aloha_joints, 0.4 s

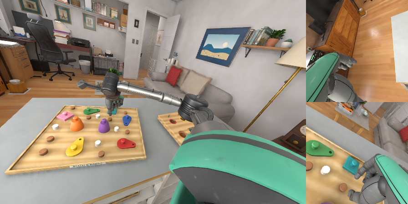R joints 89 69 -71 112 49 -94 86, 564 -354 71, 1 0 -100, 68 -74 0, 15, tips 15 26 124, 15 67 125, 6 44 74, -10 41 66, -22 39 59. L joints 126 55 -53 109 89 -115 51, 447 220 385, 0 0 -100, -100 0 0, 96, tips 15 12 123, 21 -106 124, 4 -106 125, -13 -107 122, -28 -104 102. Torso joints 151. Base. Head -55 20. Camera 178 -77 415, 43 -77 -47, -79 -57 21
[2.205, 0.957, -0.929, 1.900, 1.553, -2.015, 0.889, 1.00, 0.015, 0.012, 0.123, 0.021, -0.106, 0.124, 0.004, -0.106, 0.125, -0.013, -0.107, 0.122, -0.028, -0.104, 0.102, 1.561, 1.208, -1.238, 1.961, 0.862, -1.647, 1.503, 0.16, 0.015, 0.026, 0.124, 0.015, 0.067, 0.125, 0.006, 0.044, 0.074, -0.010, 0.041, 0.066, -0.022, 0.039, 0.059, 0.151, 0.000, 0.000, 0.000, -0.964, 0.354]

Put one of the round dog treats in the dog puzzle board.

[2.206, 0.957, -0.929, 1.900, 1.553, -2.015, 0.889, 1.00, 0.015, 0.012, 0.123, 0.021, -0.106, 0.124, 0.004, -0.106, 0.125, -0.013, -0.107, 0.122, -0.028, -0.104, 0.102, 1.493, 1.191, -1.266, 1.944, 0.803, -1.587, 1.547, 0.16, 0.015, 0.025, 0.124, 0.015, 0.068, 0.125, 0.006, 0.044, 0.074, -0.010, 0.041, 0.066, -0.021, 0.039, 0.060, 0.151, 0.000, 0.000, 0.000, -0.963, 0.354]
